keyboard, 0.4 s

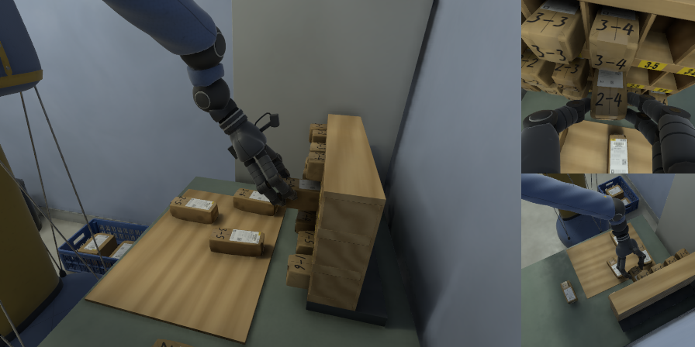R 66 330 559, 63 77 -13, -15 -5 -99, 51, tips 0 -37 176, 15 37 178, -15 36 178. Base. Camera 503, 1 47 88, 100 -2 0

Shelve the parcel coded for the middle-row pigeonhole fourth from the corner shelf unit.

> d31 f3 s5 x15
